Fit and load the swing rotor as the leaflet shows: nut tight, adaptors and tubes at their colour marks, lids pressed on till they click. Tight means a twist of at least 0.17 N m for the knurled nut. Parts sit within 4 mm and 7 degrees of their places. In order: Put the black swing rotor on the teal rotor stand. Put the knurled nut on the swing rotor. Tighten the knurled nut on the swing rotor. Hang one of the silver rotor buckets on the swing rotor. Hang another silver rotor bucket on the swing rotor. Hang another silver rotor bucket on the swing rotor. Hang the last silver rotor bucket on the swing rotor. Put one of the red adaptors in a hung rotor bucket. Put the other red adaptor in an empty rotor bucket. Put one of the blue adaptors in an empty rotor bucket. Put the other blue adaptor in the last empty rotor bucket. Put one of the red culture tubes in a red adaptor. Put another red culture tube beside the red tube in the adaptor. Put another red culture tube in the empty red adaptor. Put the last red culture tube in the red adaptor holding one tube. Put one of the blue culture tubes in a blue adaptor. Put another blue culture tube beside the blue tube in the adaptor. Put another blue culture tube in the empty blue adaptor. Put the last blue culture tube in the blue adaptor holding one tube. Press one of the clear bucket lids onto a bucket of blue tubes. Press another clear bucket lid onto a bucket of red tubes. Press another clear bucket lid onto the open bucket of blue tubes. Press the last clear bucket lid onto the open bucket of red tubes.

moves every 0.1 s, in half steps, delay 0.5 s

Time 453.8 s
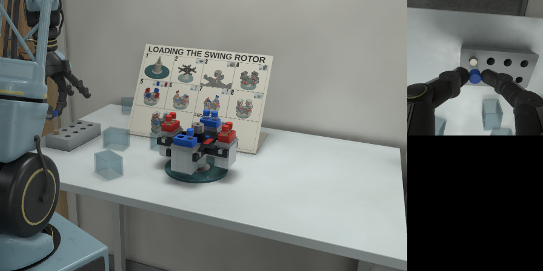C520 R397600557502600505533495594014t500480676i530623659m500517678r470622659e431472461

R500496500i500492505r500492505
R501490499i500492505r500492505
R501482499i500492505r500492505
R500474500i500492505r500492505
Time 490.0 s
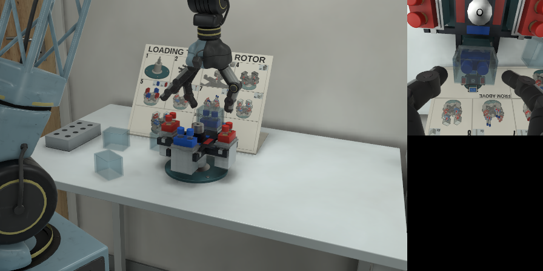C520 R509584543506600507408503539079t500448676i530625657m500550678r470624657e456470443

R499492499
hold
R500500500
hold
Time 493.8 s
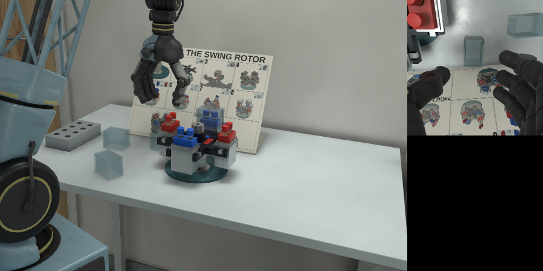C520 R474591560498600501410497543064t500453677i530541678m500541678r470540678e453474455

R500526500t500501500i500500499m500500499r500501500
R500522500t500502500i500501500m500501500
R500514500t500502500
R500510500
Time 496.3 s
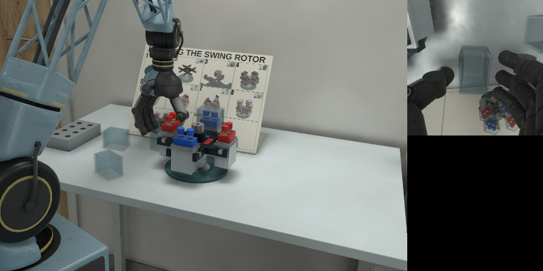C520 R474613559498600501410497543060t500457676i530540678m500540678r470540678e459479464

hold
hold
Rt500503500i500497500m500497500r500497500
Rt500507500i500493500m500493500r500493500
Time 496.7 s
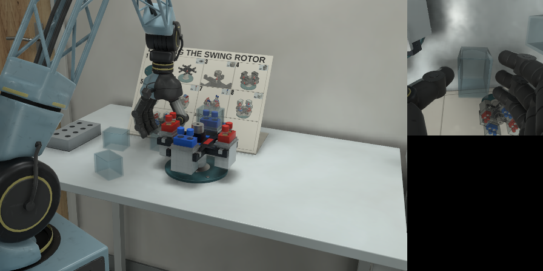C520 R474615560498600501410497543060t500457676i530540678m500540678r470540678e460480465

Rt500510500i500490500m500490500r500490500
Rt500502500i500499500m500499500r500499500
Rt500505499i500498500m500498500r500498500
Rt500502500i500498500m500498500r500498500
Rt500505500i500495500m500495500r500495500
Rt500500501i500499500m500499500r500499500
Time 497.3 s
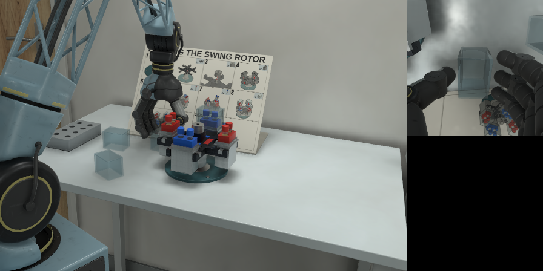C520 R474615560498600501410497543049t500462676i530535678m500535678r470534678e460480465

Rt500503500i500499500r500499500
Rt500507498i500498499m500498499r500498499
Rt500509497i500497499m500496499r500496499
hold
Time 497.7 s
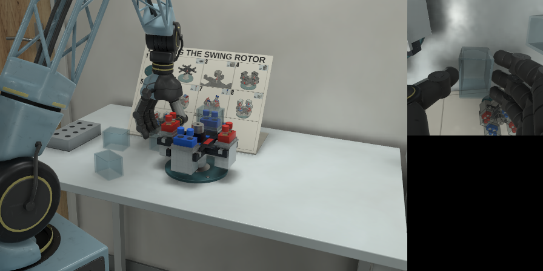C520 R474615560498600501410497543043t500466676i530532678m500532678r470532678e460480465

Rt500509498i500495499m500495499r500494499
Rt500508498i500494499
hold
Ri500495499r500495499
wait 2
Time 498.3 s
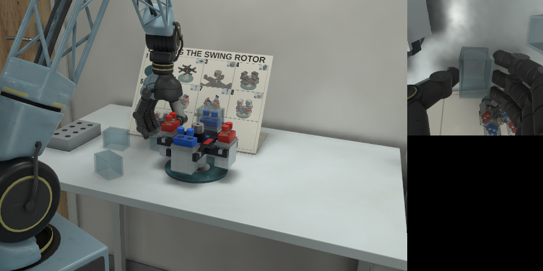C520 R474615560498600501410497543041t500467675i530532678m500532678r470532678e460480465

R500494500
R501488499
R501478499
R500470500
R499460501
R500452500
R500442500
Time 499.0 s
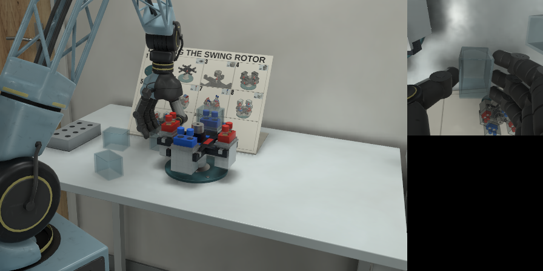C520 R474614560498600502410498543041t500467675i530532678m500532678r470531678e459479464

R499434499
R499426499
R499420499
R499414499
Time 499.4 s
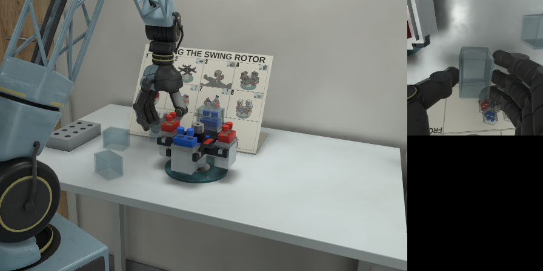C520 R474605560498600502410497543041t500467675i530532678m500532678r470531678e457477461

R503410494
R507414478
R512426460499498501500
R520450439499496501500
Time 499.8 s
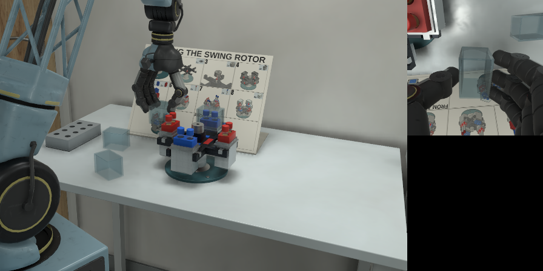C520 R474590559498600502410497543041t500467675i530532678m500532678r470531678e453473455

R525474426499496501500
R524490422499496501500
R521496427
R520510439499498499500
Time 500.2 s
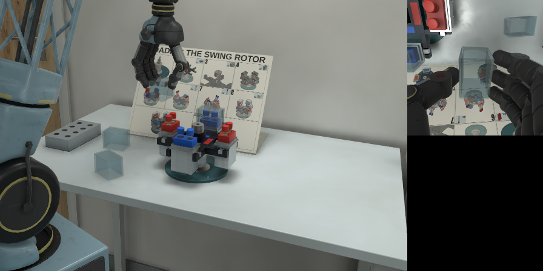C520 R475572555498600502410497543041t500467675i530532678m500532678r470531678e448469446

R515524451499498499500
R509536471
R505540488
R501540499
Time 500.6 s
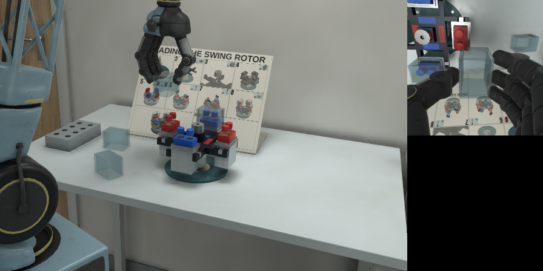C520 R480568539497600502409497540041t500467675i530532678m500532678r470531678e442466435

R500536500
R500530500
R501524501
R501518501
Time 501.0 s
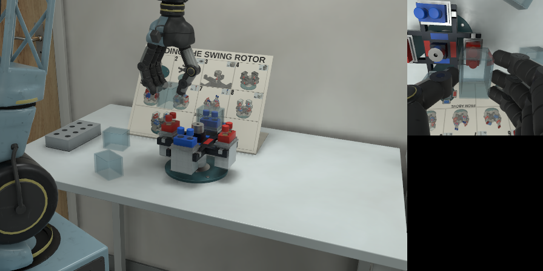C520 R483575532498600501408497539041t500467675i530532678m500532678r470531678e440465432

R500512500
hold
hold
hold
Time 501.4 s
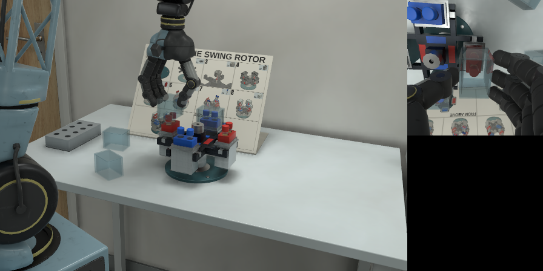C520 R483582532498600501408497539041t500467675i530532678m500532678r470531678e442466434

R500502500500498500500
R501504499499498501500
R501506499
R501508499
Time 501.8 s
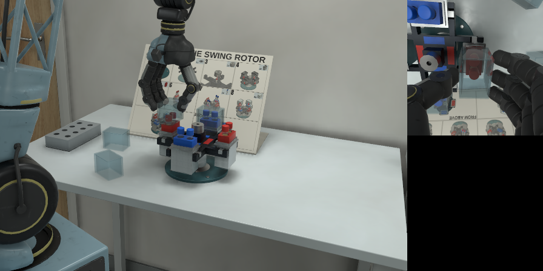C520 R483584532498600501408497539041t500467675i530532678m500532678r470531678e443466435

R500510500
R501512501
R501512501
R500510500
R500508500500498500500
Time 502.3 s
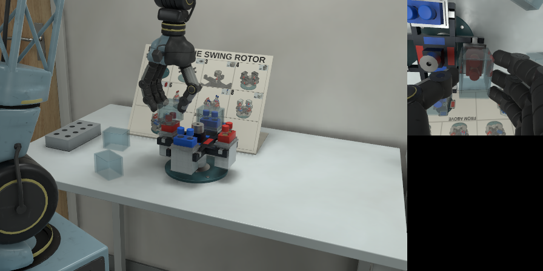C520 R483585532497600500408497539041t500467675i530532678m500532678r470531678e444466436

R500506500
R500504500
hold
hold
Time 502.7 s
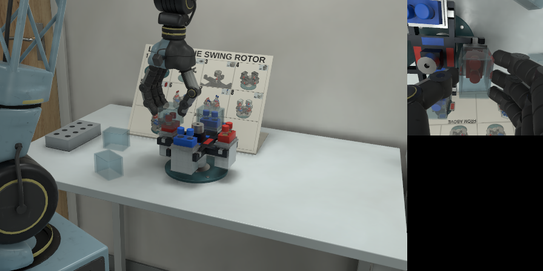C520 R483587532497600500408497539041t500467675i530532678m500532678r470531678e445466437

hold
R500500500
R503502500501502501500
R503504500
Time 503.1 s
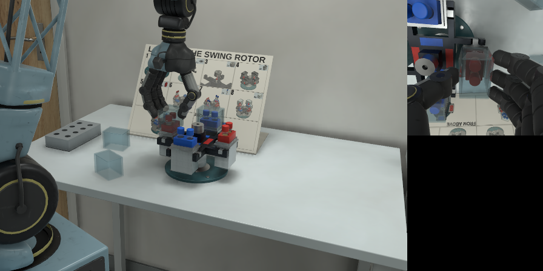C520 R483589532497600500407497538041t500467675i530532678m500532678r470531678e445467437

R501504499
hold
R499504499
hold
R500504500
R500504500
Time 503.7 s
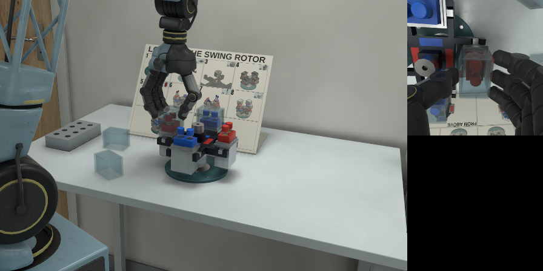C520 R483589532496600501408496539041t500467675i530532678m500532678r470531678e446467437

R500506500
R500506500
R500506500
R501508499
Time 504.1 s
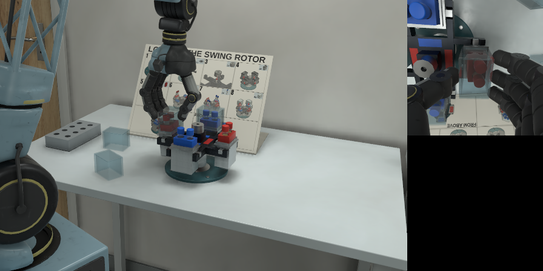C520 R483590532496600501408496539041t500467675i530532678m500532678r470531678e446467437

R500500500
hold
hold
hold
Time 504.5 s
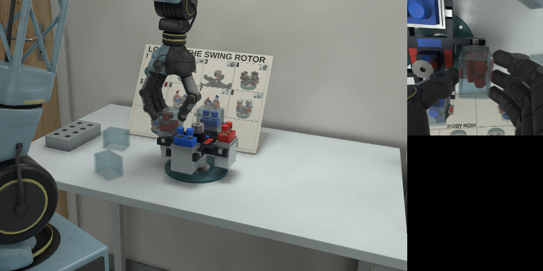C520 R483590532496600501408496539041t500467675i530532678m500531678r470531678e446467438

hold
hold
R501498499
R501496499
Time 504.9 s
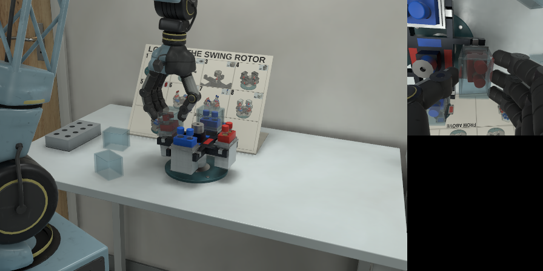C520 R483590532496600501408496539041t500467675i530531678m500531678r470531678e446467437

R500494500
R499494499
R499492499
R500492500
hold
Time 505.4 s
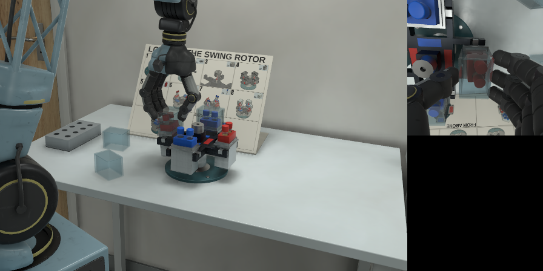C520 R483590532496600501408496539041t500467675i530531678m500531678r470531678e446467437

R500500500
R500502500
R500504500
hold
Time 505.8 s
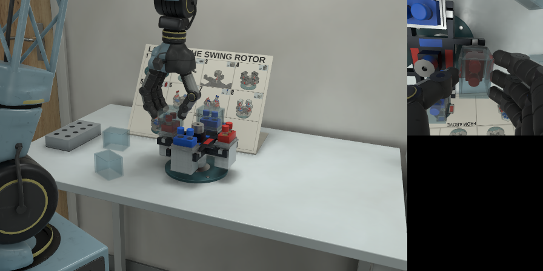C520 R483588532496600501408496539041t500467675i530531678m500531678r470531678e445466437

hold
hold
R501500499499500499500
hold
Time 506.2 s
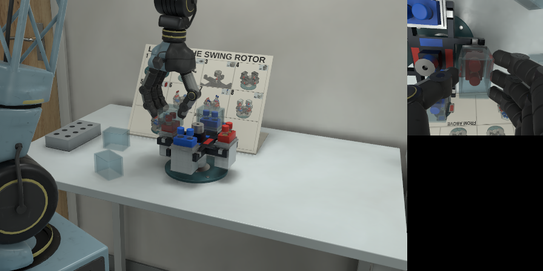C520 R483588532496600501408496539041t500467675i530531678m500531678r470531678e445467437

R500500500500502497500
hold
R500498500499500499500
R500500500
hold
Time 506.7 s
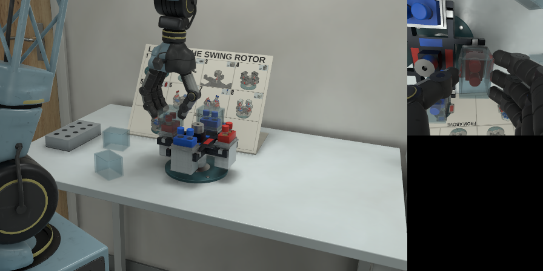C520 R483589532497600500408497539041t500467675i530531678m500531678r470531678e445467437

R499500501
R498498504
R498498504
R498500504499500499500
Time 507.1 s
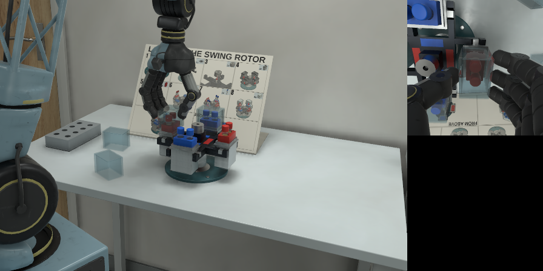C520 R483589532498600500408498539041t500467675i530531678m500531678r470531678e445467437

R498500504497500497500
R497500506494500497500
R496500504494500497500
R497502503494500497500
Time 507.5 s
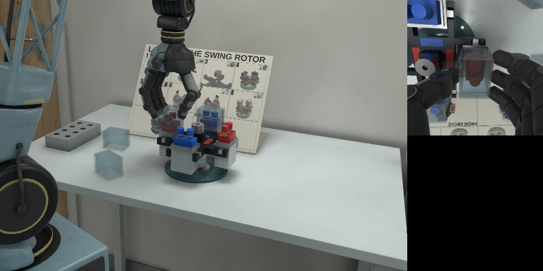C520 R483589533498600500408499539041t500467675i530531678m500531678r470531678e445467437

R499502501494500497500
R498502504494500497500
R498500504494500497500
hold
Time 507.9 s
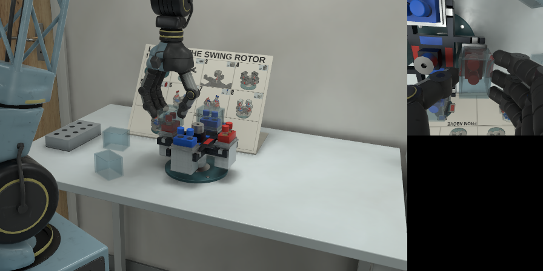C520 R482589534500600497408501539041t500467675i530531678m500531678r470531678e446467439

hold
hold
hold
R500500497
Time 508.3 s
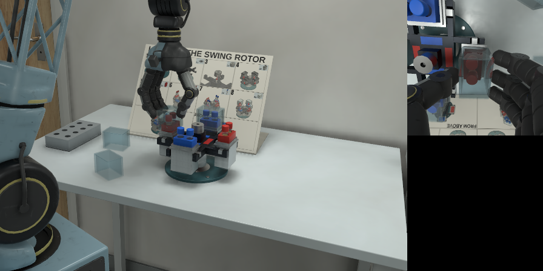C520 R482589534503600493408505539041t500467675i530531678m500531678r470531678e447468442

R502500496
R502500496503500500500
R502500496
R502500496
R502500496
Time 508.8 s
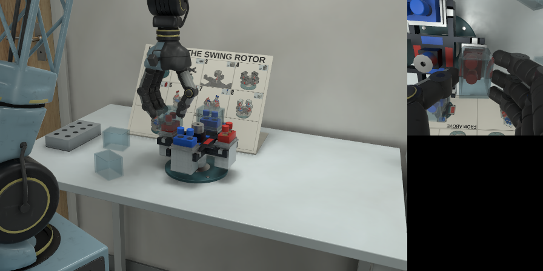C520 R482589534503600492408506539041t500467675i530531678m500531678r470531678e447468442

R502500496501500501500
R502502496503500503500
R503502497503500503500
R503502497504500502500
